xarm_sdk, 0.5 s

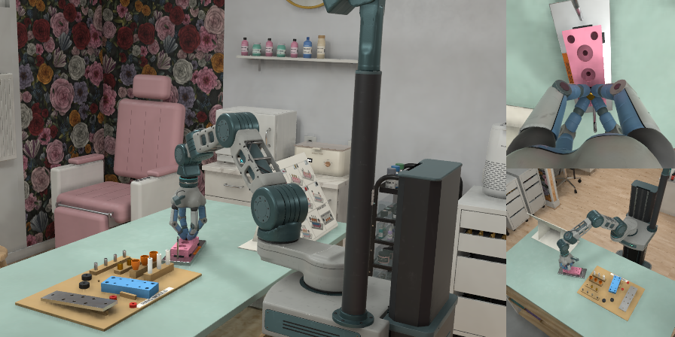R 650 -217 904, 0 0 -100, 86 -51 0, 10, tips 0 -14 157, 14 0 157, 0 15 158, -15 0 157. Base. Camera -502 1385 1522, 49 -85 -20, -86 -50 3
arm.set_servo_cartesian([649.7, -216.9, 903.9, 179.9, 0.0, 59.0])
arm.set_gripper_position(55)
arm.move_thumb(0.0, -14.2, 157.2)
arm.move_index(14.5, 0.0, 156.9)
arm.move_middle(0.0, 15.2, 157.6)
arm.move_ring(-15.2, 0.0, 157.0)
base.move(0.0, 0.0, 0.0)

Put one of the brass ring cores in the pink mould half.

arm.set_servo_cartesian([649.7, -217.1, 903.7, 179.9, 0.1, 59.0])
arm.set_gripper_position(138)
arm.move_thumb(0.0, -23.3, 157.6)
arm.move_index(23.5, 0.0, 157.2)
arm.move_middle(0.0, 23.7, 157.7)
arm.move_ring(-24.1, 0.0, 157.4)
